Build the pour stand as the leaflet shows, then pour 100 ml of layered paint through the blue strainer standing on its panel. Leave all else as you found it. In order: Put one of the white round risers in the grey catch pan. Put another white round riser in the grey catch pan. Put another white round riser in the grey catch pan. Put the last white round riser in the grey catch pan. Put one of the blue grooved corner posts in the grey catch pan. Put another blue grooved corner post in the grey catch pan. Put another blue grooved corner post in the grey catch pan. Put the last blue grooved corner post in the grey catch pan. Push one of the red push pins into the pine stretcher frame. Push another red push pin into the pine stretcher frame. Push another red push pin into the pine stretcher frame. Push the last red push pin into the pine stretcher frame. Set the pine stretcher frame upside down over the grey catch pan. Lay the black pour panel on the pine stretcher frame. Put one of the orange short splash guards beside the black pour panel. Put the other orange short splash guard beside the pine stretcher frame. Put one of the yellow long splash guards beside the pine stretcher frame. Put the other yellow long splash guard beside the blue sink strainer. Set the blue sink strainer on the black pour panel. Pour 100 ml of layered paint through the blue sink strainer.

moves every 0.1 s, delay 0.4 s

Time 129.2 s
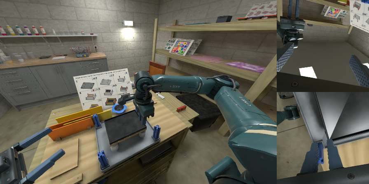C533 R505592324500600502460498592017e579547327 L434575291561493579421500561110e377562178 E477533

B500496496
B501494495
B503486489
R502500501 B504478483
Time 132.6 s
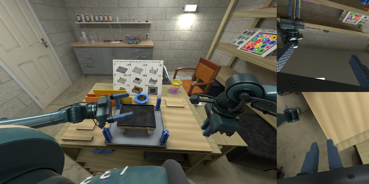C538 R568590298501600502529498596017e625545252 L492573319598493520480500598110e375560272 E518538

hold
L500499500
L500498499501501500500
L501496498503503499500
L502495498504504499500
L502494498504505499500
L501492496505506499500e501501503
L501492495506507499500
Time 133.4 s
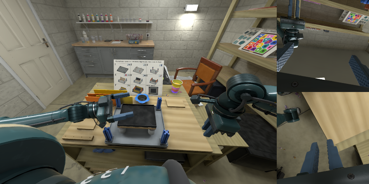C538 R568590298502600502530498595017e626545251 L493572319598493519481499598110e375559272 E518538

L501493494506509500500
L500493493507510501500
L499495492507510502500
L498498491508511504500
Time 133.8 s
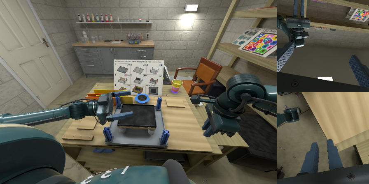C538 R568590298502600502530498595017e626545251 L494569318599491511488493599110e376559274 E518538

L497500491508513506500
L495503492508513508500
L492507493508512510500
L489510496508512512500e501491507
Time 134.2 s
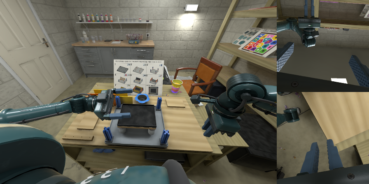C538 R568590298502600502530498595017e626545251 L494567315600492496503482598110e377558277 E518538

L486513499508511515500e502492507
L483515502507510518500e501492506
L479518505506508520500e501490506
L475518510507506521500e501490505
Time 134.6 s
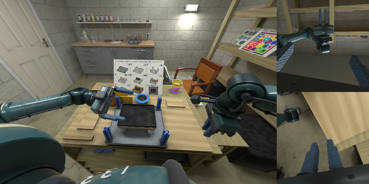C538 R568590298502600502530498595017e626545251 L491568311597505477524472593110e378556280 E518538

L472517514506503522500e501491504
L468516517506501524500e501491504
L465515520506498525500e500494501
L462512523505495524500e500493502
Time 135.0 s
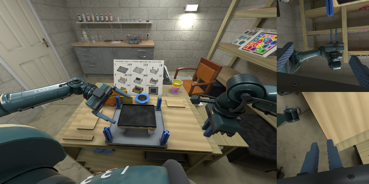C538 R568590298502600502530498595017e626545251 L484575312588533465545472585110e378552283 E518538

L459509524504493524500e500492502
L458504525505491524500e499493500
L458501523505490523500e499494500
L458499522504489522500e498494499
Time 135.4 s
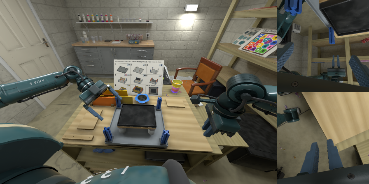C538 R568590298502600502530498595017e626545251 L470582320569565468555482582110e378548284 E518538

L458496520503487520500e498494499
L460494518503487518500
L463492515504487516500
L466491513504487515500
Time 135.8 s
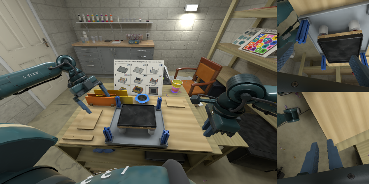C538 R568590298501600502530498595017e626545251 L451585331545587481547495588110e378545284 E518538

L469491510503488513500
L473491508502489510500
L477492506502491509500
L482494505502492507500
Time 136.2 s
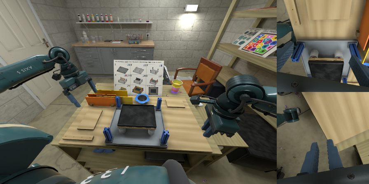C538 R568591298502600502530498595017e626545251 L433583339522597492529501596110e378544283 E518538

L487495503501494505500
L491496501501496504500e500499500
L496498501
hold
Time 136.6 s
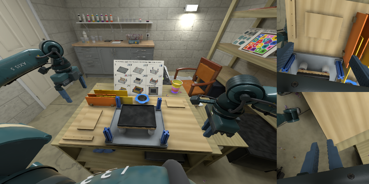C538 R568591298502600502530498595017e626545251 L421579343506600498512501599110e377543283 E518538

hold
hold
hold
hold
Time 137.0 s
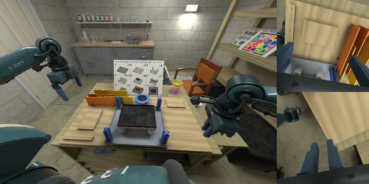C538 R568591298502600502530498595017e626545251 L416577344500600500505500600110e377543282 E518538

L500500501
hold
Le501500501
Le501498501
hold
R500500501501500502540 L500502502500500500460
R501500502504501506540 L500507507500500500460
R501500504507502512540 L501514515500500500460
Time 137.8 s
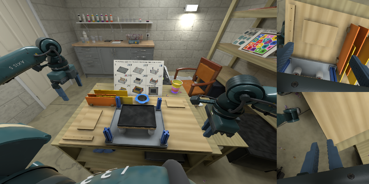C538 R568591298502600502530498595017e626545251 L416577344500600500505500600110e377543283 E518538

R502499508511503519540 L501523524500500500460
R502498510514504525540 L501530531500500500460
R503497510515504528540 L502532535500500501460
R504496510515504529540 L502533535500500501460
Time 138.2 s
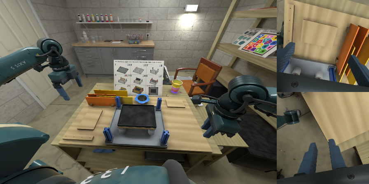C538 R568591298497600504530497595028e627546249 L416578345500600500505500600101e378543284 E518538

R504495510515504530540 L502533535500499500460
R504494510514504530537 L501529531501499500468
R505494509513503529500 L500521522501500501500
R506493509514503530500 L500512514
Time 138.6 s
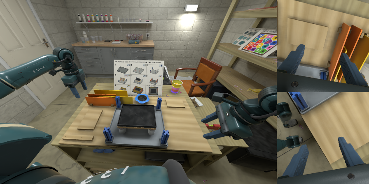C538 R569590302465591524538491592064e633550230 L417590358500600499506501600065e383548292 E518538

R507492509514502530500 L501505507
R508492509513502530500 L500501502
R507492508512501529500e497518501
R507492506512501526500
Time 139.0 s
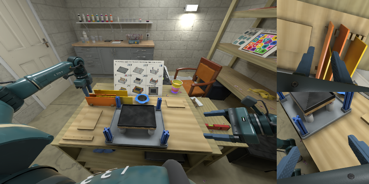C538 R571588306432560542547491588100e634552212 L417603370500600499505501600029e390553301 E518538

R506493505509501520500
R503496503506500513500
R501497501
R500499500501500502500
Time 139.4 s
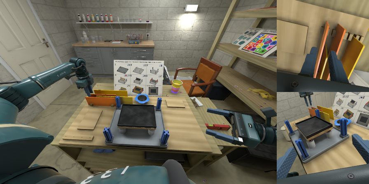C538 R575585310416516552552497585110e633558209 L417604372499600499505501600024e391553302 E518538

hold
hold
L503503500500500500492
L505506500
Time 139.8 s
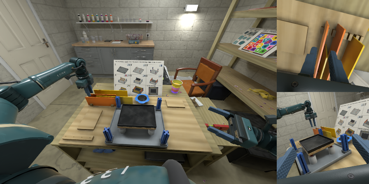C538 R577583311416493553553499585110e631564211 L417604372499600499505501600024e391553302 E518538

L506511500
L506515500
L504516500
L501514500
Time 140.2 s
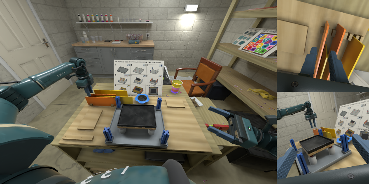C538 R577583311416493553554499584110e631565211 L418604372499600499505501600023e391554302 E518538

L500511500
L500507500
L500503500
hold
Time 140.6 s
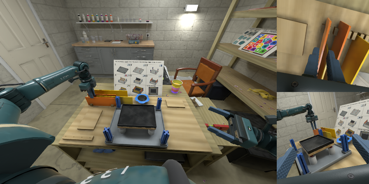C538 R577583311416493553554499584110e631565211 L420610372499600499505501600016e392555303 E518538

hold
L500500500500500500484
hold
hold
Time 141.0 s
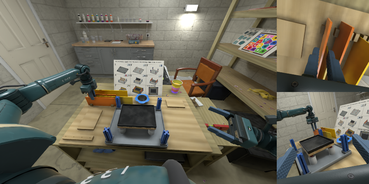C538 R577583311416493553554499584110e631565211 L420613372499600499505501600016e392556303 E518538

hold
hold
hold
hold
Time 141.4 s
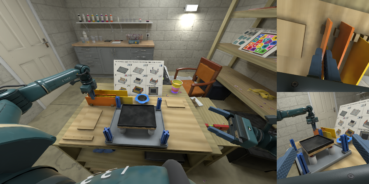C538 R577583311416493553554499584110e631565211 L420614372499600499505501600004e392556303 E518538

hold
L500494500
L500487500
L500475500
L500465500
L500456500
L501452500
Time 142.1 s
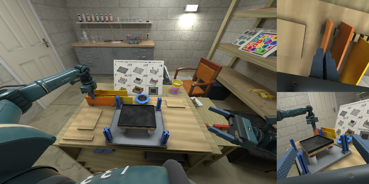C538 R577583311416493553554499584110e631565211 L420613372499600499505501600003e392556303 E518538

L504453499500502500500
L510459498500505500500
L523474494500510500500
L536488491499515500500
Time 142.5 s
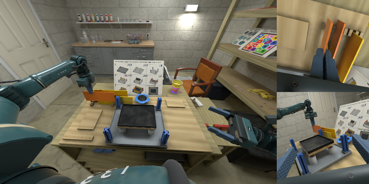C538 R577583311416493553554499584110e631565211 L420598372499600500505500600003e392552303 E518538

L545497489499519500500
L549501488500521500500e511495510
L549503487500522500500e512494510
L550503488500522499500e517498513
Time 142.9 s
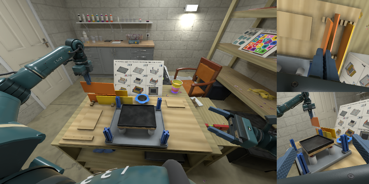C538 R577583311416493553554499584110e631565211 L425581371499600500513500599003e395548306 E518538

L550504488499522499500e519495514
L550503487499522499500e522494515
L550502487500521499500
L550503487500521500500e527496515
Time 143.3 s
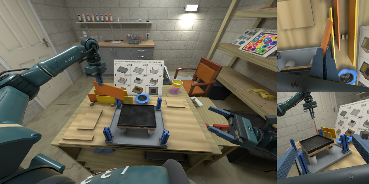C538 R577582311416493553554499584110e631565211 L446581366498600500543501590003e400547311 E518538

L550503488500522500500e530493515
L550502488500522499500e532495514
L550503488500521499500e535498513
L550502488500521500500
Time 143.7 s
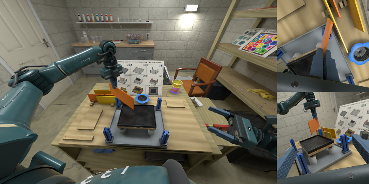C538 R577583311416493553554499584110e631565211 L468582360499600500570501571003e410546318 E518538

L550501488500522500500
R500500500 L549501488500522500500
L548499488500521499500
L546498488500520499500
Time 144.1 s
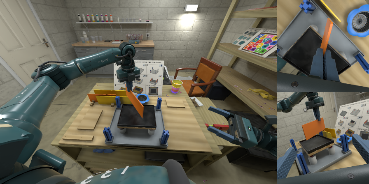C538 R577583311416493553554499584110e631565211 L491584355499600500590501544003e424543324 E518538

L536498491500515500500
L524498494500510500500
L511499497500505499500
hold
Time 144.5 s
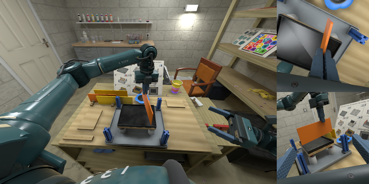C538 R577582311416493553554499584110e631565211 L513584349499600500599501512003e442543327 E518538

hold
hold
L506500499499500500500
L512500498498500500500
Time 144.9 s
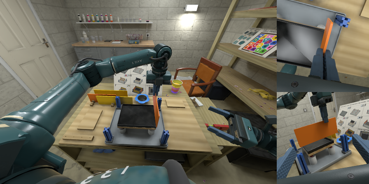C538 R577583311416493553554499584110e631565211 L524583347499600500600501495003e453542328 E518538

L517500497498500500500
L519500496498500500500
L518501496498500500500
L515502497498500500500
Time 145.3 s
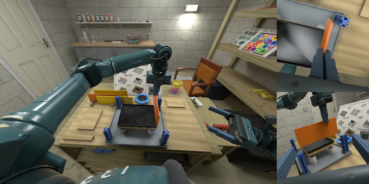C538 R577582311416493553554499584110e631565211 L525583346500600499600500495003e454542327 E518538

L509504499
L503505500
L500505501500500499500
L500504501501500499500
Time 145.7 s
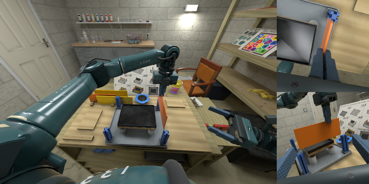C538 R577583311416493553554499584110e631565211 L532584345499600496600501495003e462542326 E518538

L500503499503500500500
L499503497504500500500
L499505498503500500500
L500507499
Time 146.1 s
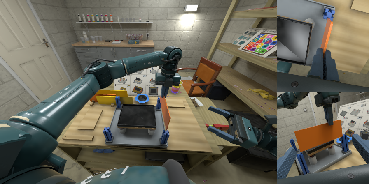C538 R577582311416493553554499584110e631565211 L535586345500600495600500495003e464542326 E518538

L500506499
L500502499
hold
hold
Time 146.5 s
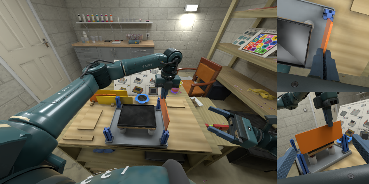C538 R577582311416493553554499584110e631565211 L535588344500600500600500495003e462543326 E518538

L500506500
L500515500
L500526500
L501532501
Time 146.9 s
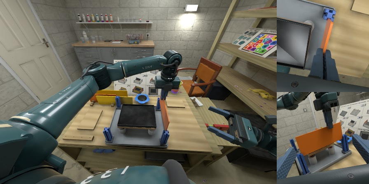C538 R577582311416493553554499584110e631565211 L535589344500600500600500495003e462544326 E518538

L501532500
L500526500
L500517500
L500508500
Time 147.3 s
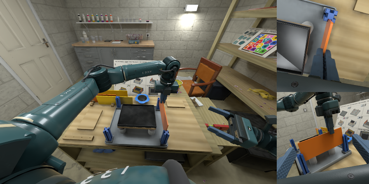C538 R577582311416493553554499584110e631565211 L535597344500600500600500495003e462547326 E518538

L500503500
hold
L500501500500499500500
hold
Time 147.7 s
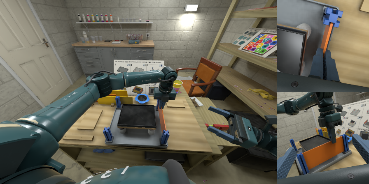C538 R577582311416493553554499584110e631565211 L535607344500600500600500495003e462553326 E518538

hold
L500501500500500500514
L500501500500500500513
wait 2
L500499500
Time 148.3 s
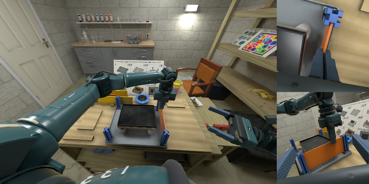C538 R577582311416493553554499584110e631565211 L535607344500600500600500495003e462553326 E518538

L500497500
L500493500
L499483501500499500500
L495473502500498500508
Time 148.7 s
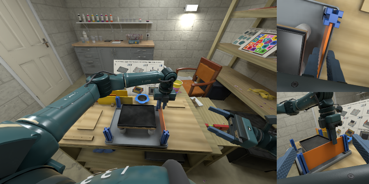C538 R577583311416493553554499584110e631565211 L535608344500600500600500495016e462553326 E518538

L484474505500493500500
L471481510500488500500
L460492515500483500500
L452499517500479500500
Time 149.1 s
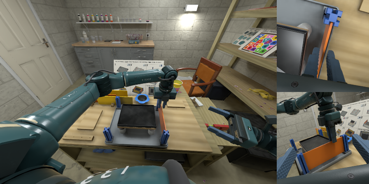C538 R577583311416493553554499584110e631565211 L535604344500600500600500496016e462551326 E518538

L449503518499478500500
L448503518499477500500
L448503518500477501500
L448503519500478501500
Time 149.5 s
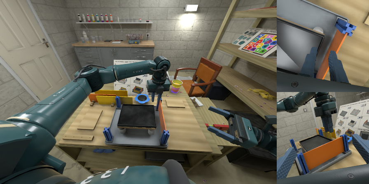C538 R577582311416493553553499584110e631565211 L523596348500600501599500513024e451548328 E518538

L449502518500478500500
L449502518500477500500
L449503518500478500500
L448503519500478500500
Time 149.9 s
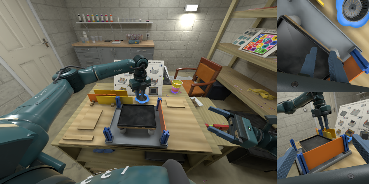C538 R577582311416493553553499584110e631565211 L500597356500600500589500546024e431549326 E518538

L448502519500478501500
L449502518500478501500
L449504518500478500500
L448507518500478500500
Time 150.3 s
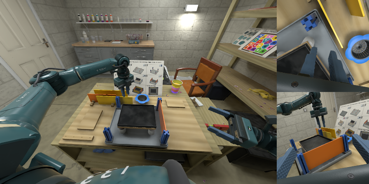C538 R577582311416493553554499584110e631565211 L477598364500600500568500573024e416549321 E518538

L449509518500478500500
L453510517500479500500
L464508513500484501500
L476505509500490501500
